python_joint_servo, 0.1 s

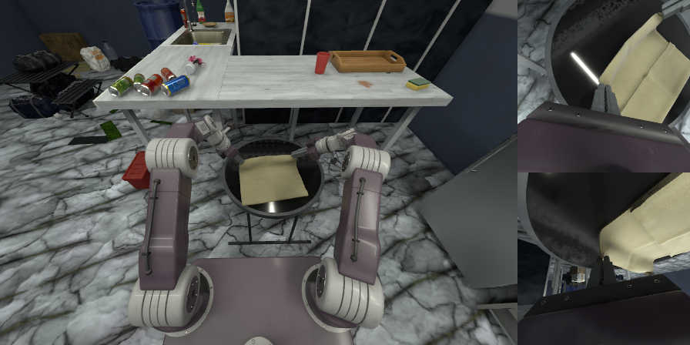R joints 19 59 61 54 60 68, 637 -192 623, 40 60 -69, -87 48 -10, 3. L joints -1 49 69 30 52 -69, 595 74 627, 22 -40 -89, -81 -58 6, 2. Torso joints 317. Camera 20 -2 1225, 64 -1 -77, -2 -100 0
right.servo_j([0.330, 1.035, 1.058, 0.948, 1.041, 1.192])
right.gripper.move(0.003)
left.servo_j([-0.020, 0.848, 1.205, 0.524, 0.903, -1.204])
left.gripper.move(0.002)
torso.move(0.317)

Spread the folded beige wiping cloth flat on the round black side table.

right.servo_j([0.361, 1.039, 0.999, 0.894, 1.186, 1.092])
right.gripper.move(0.000)
left.servo_j([0.019, 0.785, 1.318, 0.643, 0.924, -1.433])
left.gripper.move(0.001)
